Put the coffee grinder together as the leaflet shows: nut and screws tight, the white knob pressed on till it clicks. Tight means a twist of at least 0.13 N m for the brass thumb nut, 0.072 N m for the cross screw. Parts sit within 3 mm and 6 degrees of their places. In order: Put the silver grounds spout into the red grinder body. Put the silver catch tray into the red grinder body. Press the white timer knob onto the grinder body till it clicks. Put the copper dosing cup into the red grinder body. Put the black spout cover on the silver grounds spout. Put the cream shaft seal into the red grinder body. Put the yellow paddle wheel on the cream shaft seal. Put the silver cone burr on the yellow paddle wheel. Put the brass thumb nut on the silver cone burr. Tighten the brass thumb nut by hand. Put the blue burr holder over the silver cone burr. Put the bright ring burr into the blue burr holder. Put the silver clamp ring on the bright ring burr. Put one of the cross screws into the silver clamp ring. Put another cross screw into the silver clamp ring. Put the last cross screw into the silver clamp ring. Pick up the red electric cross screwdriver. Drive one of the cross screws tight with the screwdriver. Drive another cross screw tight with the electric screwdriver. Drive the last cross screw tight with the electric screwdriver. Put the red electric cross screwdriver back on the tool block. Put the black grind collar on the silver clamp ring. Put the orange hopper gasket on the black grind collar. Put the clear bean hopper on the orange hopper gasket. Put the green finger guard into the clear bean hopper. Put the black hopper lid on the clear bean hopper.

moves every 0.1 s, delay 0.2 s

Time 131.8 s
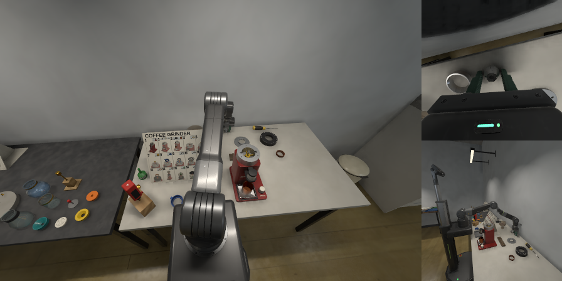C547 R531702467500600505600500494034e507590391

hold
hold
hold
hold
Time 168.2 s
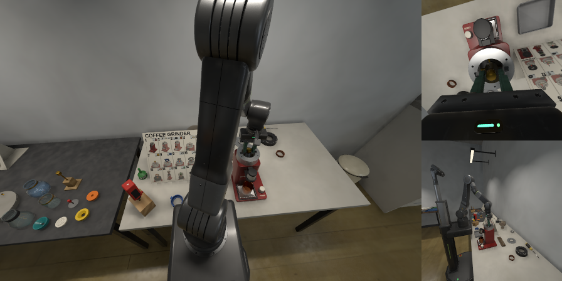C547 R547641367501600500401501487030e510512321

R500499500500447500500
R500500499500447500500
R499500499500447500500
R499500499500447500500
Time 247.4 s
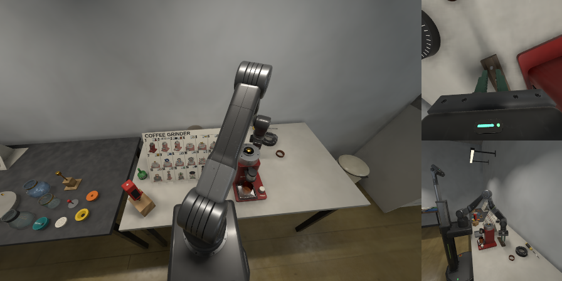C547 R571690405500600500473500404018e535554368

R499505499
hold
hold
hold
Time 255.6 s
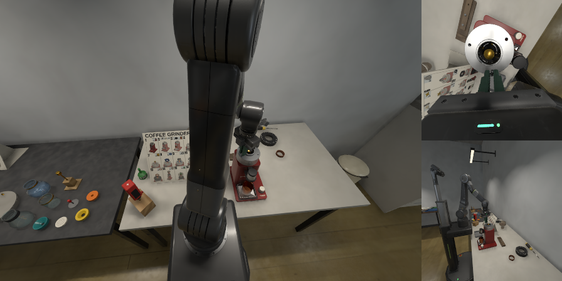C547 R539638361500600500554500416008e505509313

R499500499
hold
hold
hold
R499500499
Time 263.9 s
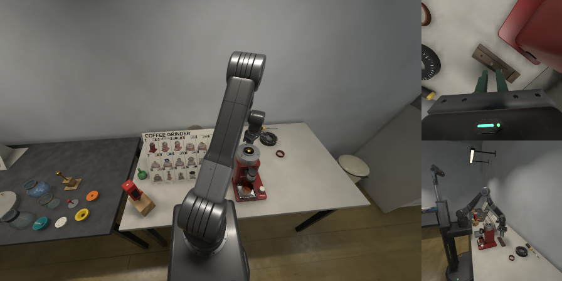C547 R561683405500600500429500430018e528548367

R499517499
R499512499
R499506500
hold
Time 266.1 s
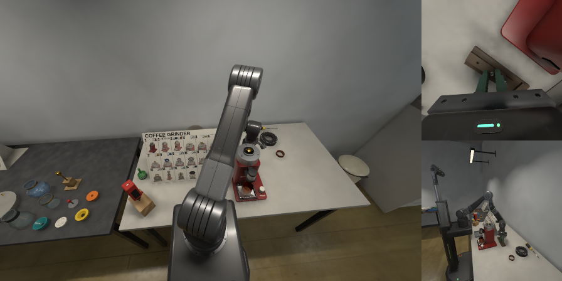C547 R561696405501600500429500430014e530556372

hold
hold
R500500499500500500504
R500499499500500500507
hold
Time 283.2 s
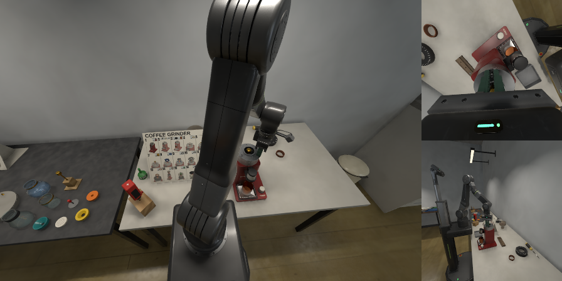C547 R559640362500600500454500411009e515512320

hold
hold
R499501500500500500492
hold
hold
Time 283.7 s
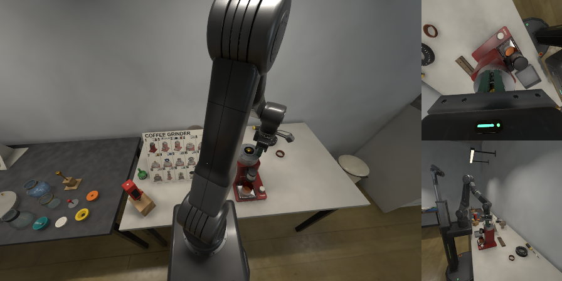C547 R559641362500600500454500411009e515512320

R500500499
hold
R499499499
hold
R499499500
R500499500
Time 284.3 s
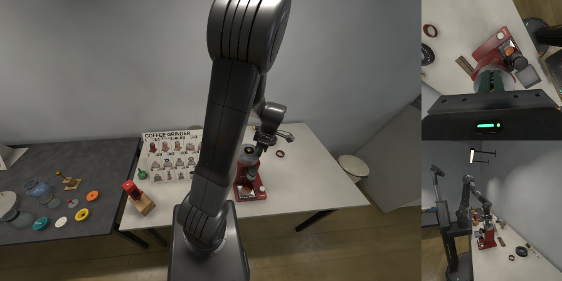C547 R559640362500600500454500411008e515512320

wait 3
R499498499
R499498499501500502500
R499499500502500504500
R499500500503500504500
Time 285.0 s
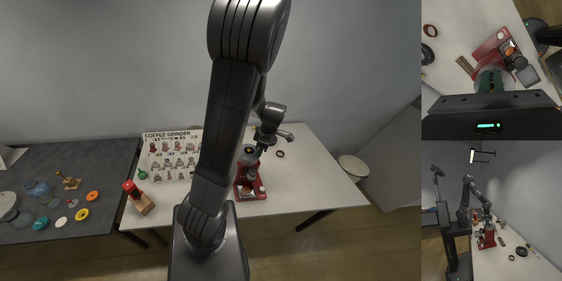C547 R559640362500600500454500411008e515512319

R498500500503500504500
R498499499503500505500
R499499499502500505500
hold
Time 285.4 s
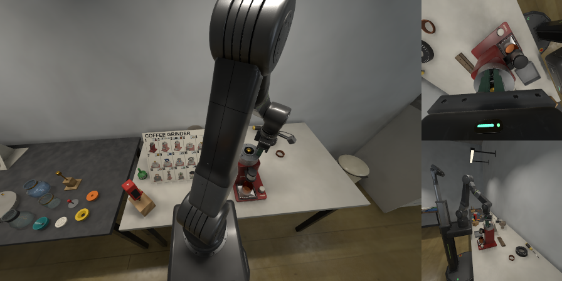C547 R559640362493600505454501411008e517512319

hold
hold
R498500500
R498500501
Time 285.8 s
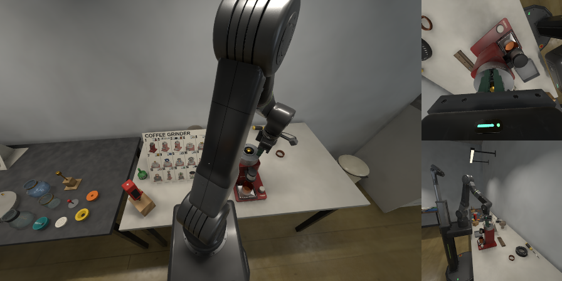C547 R559640362490599506454500411008e518512319

hold
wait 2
R499500499
R499501499
R499502499
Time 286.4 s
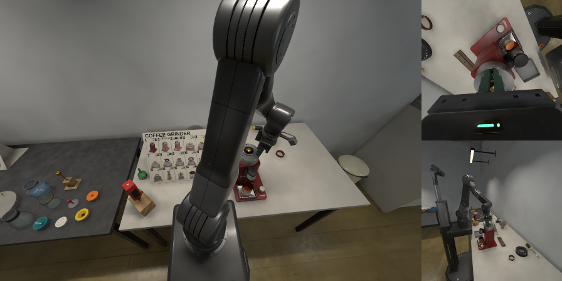C547 R558640363490599506454500411008e518513319

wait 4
R499501500
R499502500
hold
R499503500
hold
hold
hold
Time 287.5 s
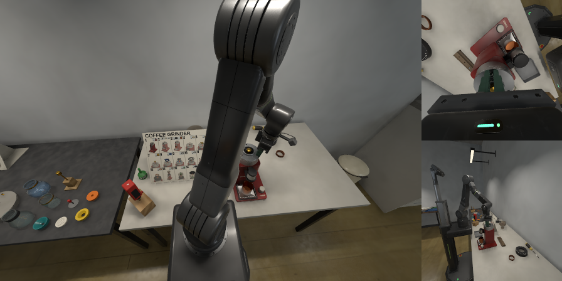C547 R558641363490599506454500411008e518513320

R499503499501500501500
R499502499
R499502499500500501500
R499502499500500502500
R500502499501500502500
R500501499501500502500
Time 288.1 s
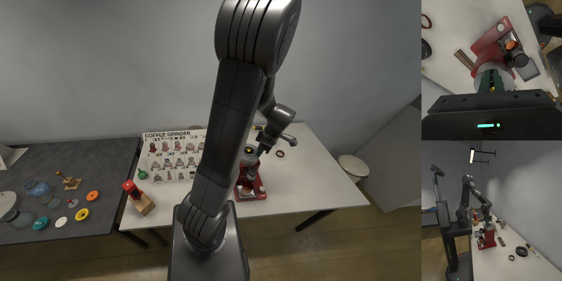C547 R558641363488599507454501411008e519513319

hold
R500501499501500501500
R500501499501500501500
R500501499500500501500
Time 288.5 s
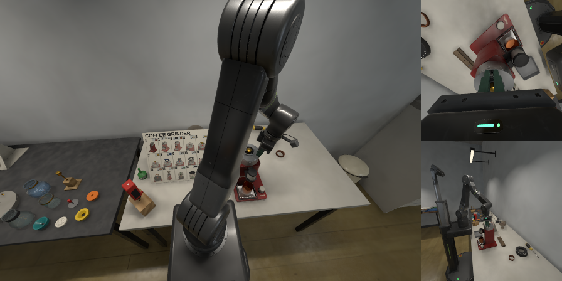C547 R559641363485599508454500411008e520513319

hold
hold
hold
R499502500
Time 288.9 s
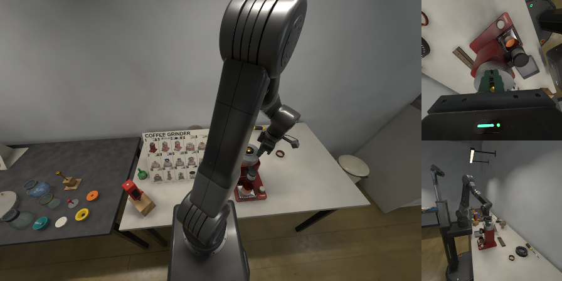C547 R559641363483598509454500411008e520513320

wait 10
R498502500
hold
hold
hold
hold
hold
hold
hold
R498502500
hold
hold
hold
R498502501
hold
hold
hold
hold
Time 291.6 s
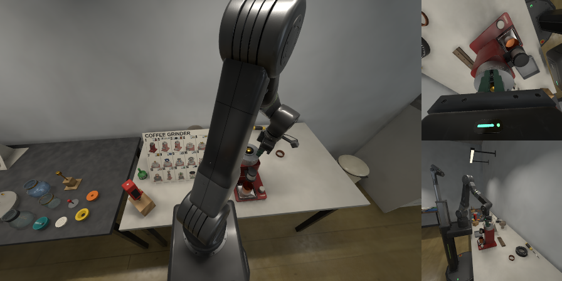C547 R558641363484598509454500411008e520513320

R498501500
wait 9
R498501499
hold
R498502499
hold
hold
hold
hold
hold
hold
R498502499500500501500
R498502499501500502500
hold
R498502499500500501500
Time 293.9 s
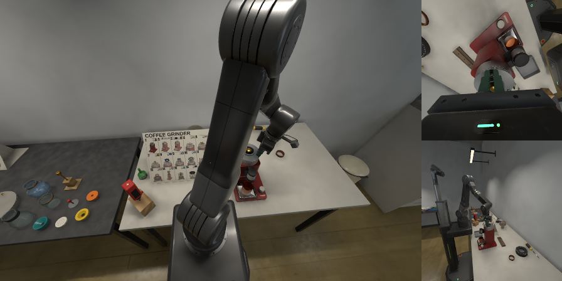C547 R558641363483598510454501411008e520513319

R498502499500500501500
R498502499500500501500
R498502500500500501500
R498502500500500502500
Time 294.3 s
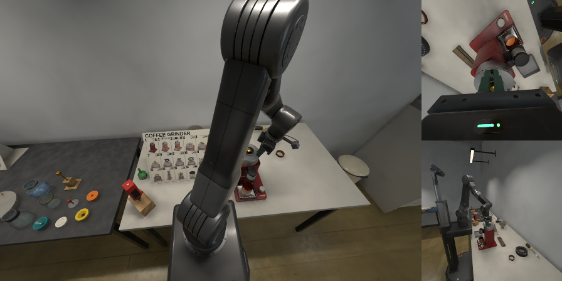C547 R558641363481598511454501411008e521513319

hold
hold
hold
hold
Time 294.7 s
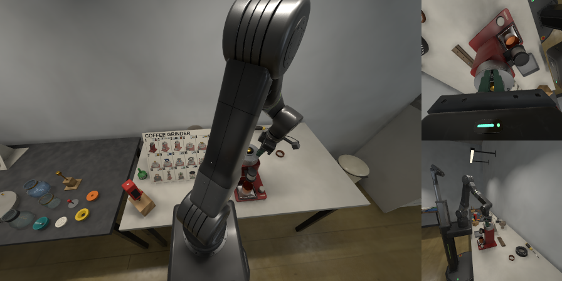C547 R558641363479597511454500411008e521514320

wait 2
R498501500501500500500
hold
R498501499500500499500
R498501499500500499500
hold
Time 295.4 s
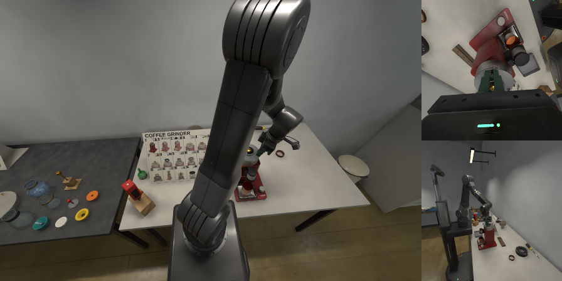C547 R558641363479597512454501411008e521513319

hold
R498501499500500499500
hold
R499501499
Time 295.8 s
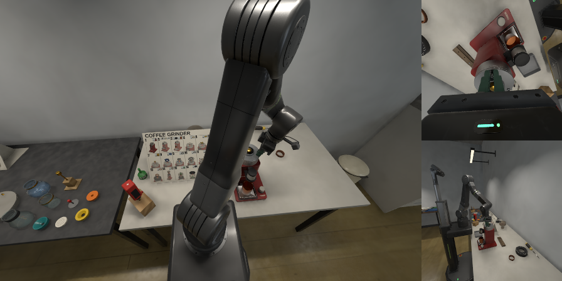C547 R558641363480597512454502411008e521513319

R499501499500500499500
hold
hold
hold
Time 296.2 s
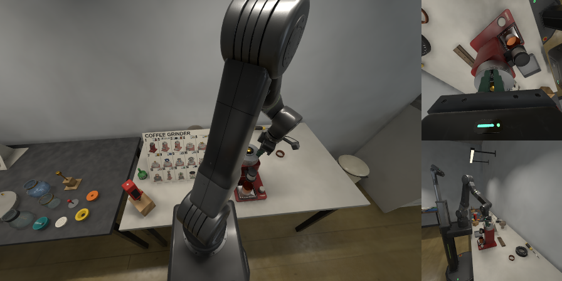C547 R558641363482598513454503411008e520513319

R500501499501500499500
hold
R500501499500500499500
hold
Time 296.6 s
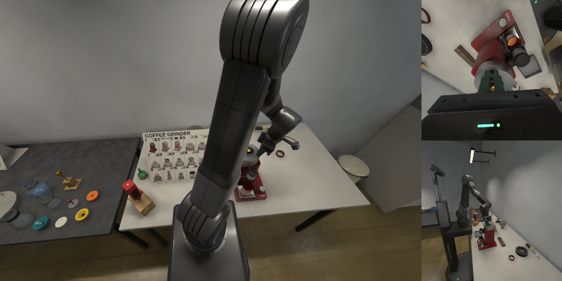C547 R559641363483598514454504411008e520513318

R499501499500500499500
hold
hold
hold
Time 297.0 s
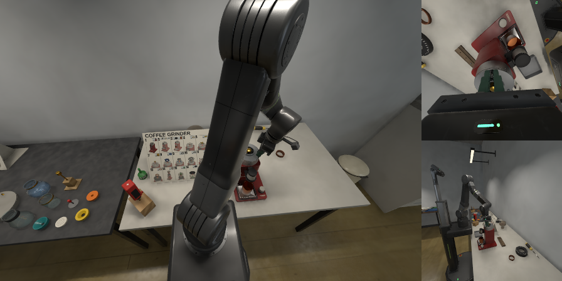C547 R559641362484598514454505411008e520513318

hold
hold
R499502499
hold
R499503499
hold
hold
hold
R499504499
hold
hold
hold
R499504500
hold
hold
R498503500
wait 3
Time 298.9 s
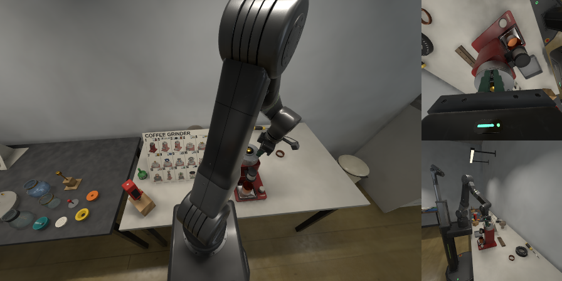C547 R559641363484598514454505411008e520513318

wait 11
R498503499
hold
hold
hold
hold
R498503498
hold
hold
hold
hold
R498503498
hold
R498503497
hold
hold
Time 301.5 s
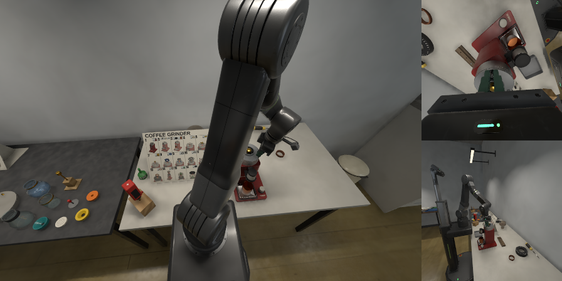C547 R558641362484598514454505412008e520513318

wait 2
R498502499
hold
R499501499
R499501500
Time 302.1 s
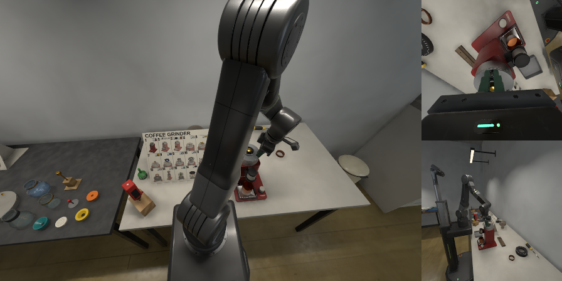C547 R558641362484598514454505412008e520512318

hold
hold
R499502500
hold
R500502500
R500502501
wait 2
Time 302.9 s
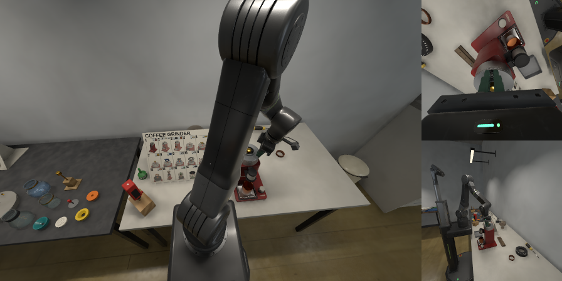C547 R559641362483598514454504411008e520513318

hold
hold
hold
hold
R500502501
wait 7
R500501501
hold
hold
hold
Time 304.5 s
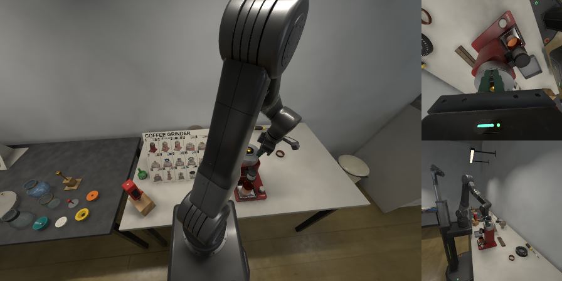C547 R559641363484598513454504411008e520513318

hold
hold
hold
hold
R500500500
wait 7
R499500500
R499501500
hold
R499501500
hold
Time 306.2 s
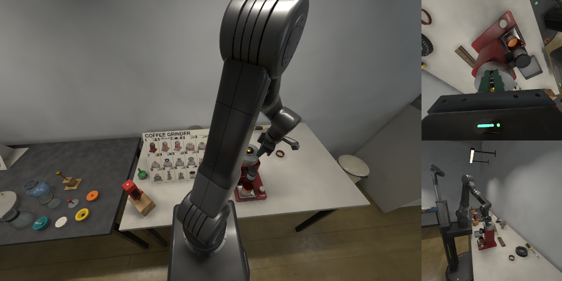C547 R559642363484598513454505411008e520513319

hold
hold
R499501500500500500514
R499501500500500500510
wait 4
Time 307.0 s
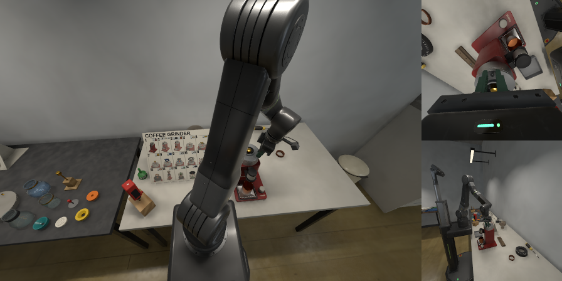C547 R559642363484598513454504411018e520513319

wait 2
R499500499
R498498499
R498494499
R499489499
R500486499
R499486499
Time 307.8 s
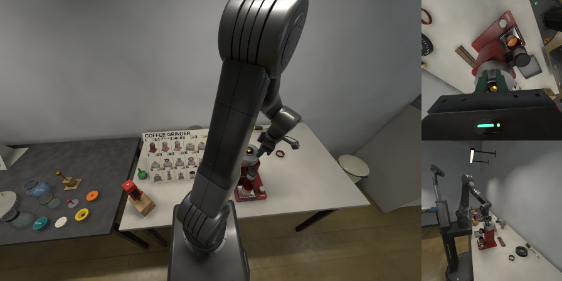C547 R559640363484598513454504411018e520513318

R499489499
hold
hold
hold
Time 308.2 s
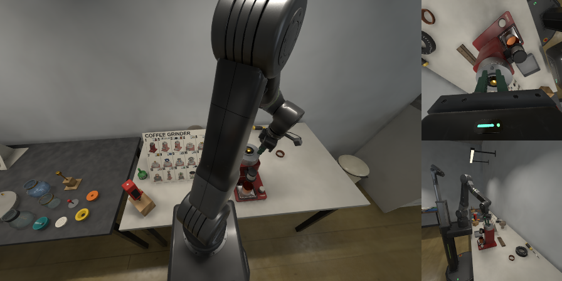C547 R559635362484598513454504411018e517511314

hold
R500494505498503498500
R500488512496508497500
R500483517494511496500
R501482521493513495500
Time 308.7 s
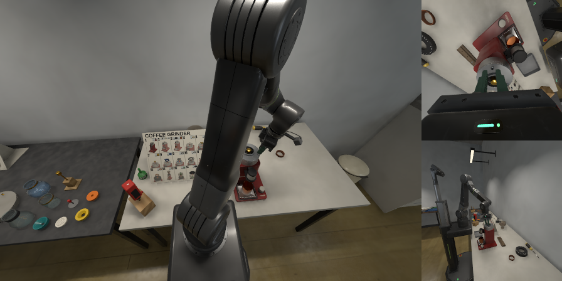C547 R559634363485598512452504412018e516511314

R500485528494515495500
R498490533495516496500
R495496539497516497500
R493501543498517498500
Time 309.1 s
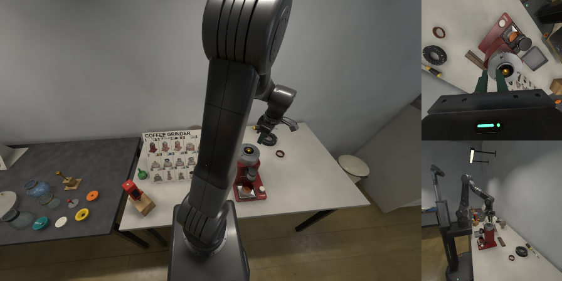C547 R560626375494600504434499425018e513512319

R492503544499517498500
R492504542499517498500
R493507538499517498500
R494514533499516498500
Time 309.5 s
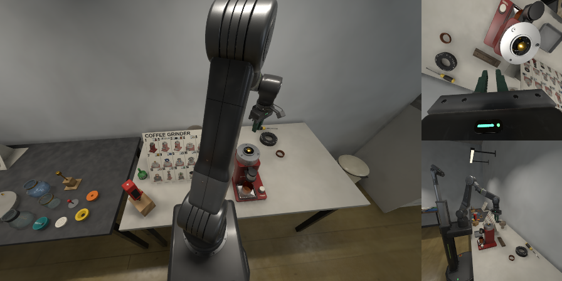C547 R557627394498600502417500445018e514517332

R494527523500510499500
R494539513
R494545503
R495548497
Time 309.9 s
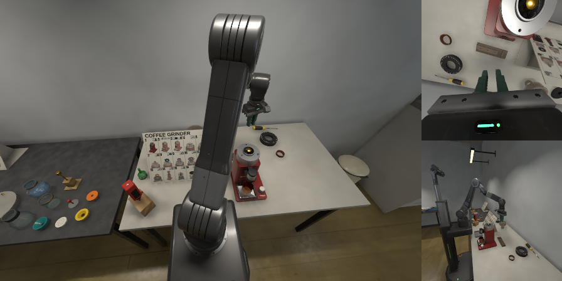C547 R555634406501600500408500461018e515522341

R496548496
R497547496
R496547497
R496547497
